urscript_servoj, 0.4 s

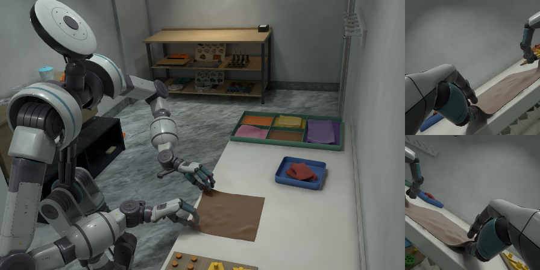R joints 7 41 -48 125 -63 -45 86, 487 -73 38, 70 14 -70, 68 14 72, 10, tips 21 42 153, 30 73 155, 6 73 155. L joints 40 64 -83 123 -68 -50 117, 505 163 37, 67 -26 -70, -65 25 -72, 10, tips 21 -43 154, 30 -73 155, 6 -73 155. Torso joints 530. Base. Camera 832 -1206 1024, -21 87 -45, 98 20 -7
servoj([0.1254, 0.7096, -0.8382, 2.1781, -1.1055, -0.7882, 1.5069]) # right
rq_move(233) # right
set_thumb([0.021, 0.042, 0.153]) # right
set_index([0.030, 0.073, 0.155]) # right
set_middle([0.006, 0.073, 0.155]) # right
servoj([0.7006, 1.1185, -1.4560, 2.1425, -1.1828, -0.8759, 2.0405]) # left
rq_move(234) # left
set_thumb([0.021, -0.043, 0.154]) # left
set_index([0.030, -0.073, 0.155]) # left
set_middle([0.006, -0.073, 0.155]) # left
set_torso([0.530])
set_base([0.000, 0.000, 0.0000])

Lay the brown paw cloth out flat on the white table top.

servoj([0.1150, 0.7685, -0.8464, 2.2092, -1.1007, -0.7154, 1.5264]) # right
rq_move(215) # right
set_thumb([0.021, 0.037, 0.153]) # right
set_index([0.030, 0.079, 0.155]) # right
set_middle([0.006, 0.079, 0.155]) # right
servoj([0.7030, 1.1678, -1.4658, 2.1573, -1.2715, -0.7811, 2.1150]) # left
rq_move(219) # left
set_thumb([0.021, -0.038, 0.154]) # left
set_index([0.030, -0.078, 0.155]) # left
set_middle([0.006, -0.078, 0.154]) # left
